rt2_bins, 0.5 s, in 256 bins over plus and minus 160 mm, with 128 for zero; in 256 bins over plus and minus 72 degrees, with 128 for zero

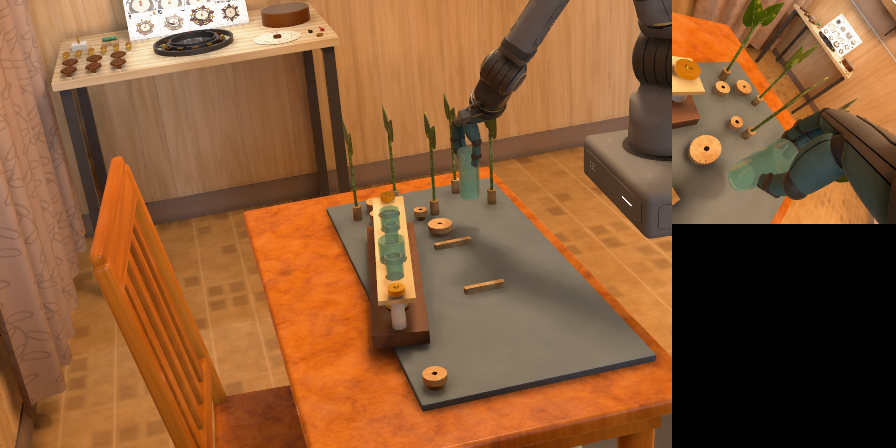R 379 -141 158, 0 0 -100, 31 -95 0, 32, tips 14 17 104, 17 62 105, 3 60 105. Base. Camera 752 1483 845, -6 -90 -43, -99 12 -11

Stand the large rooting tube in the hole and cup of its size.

0 177 158 149 129 128 144 201 128 128 128 128 128 128 128 128 128 128 128 128
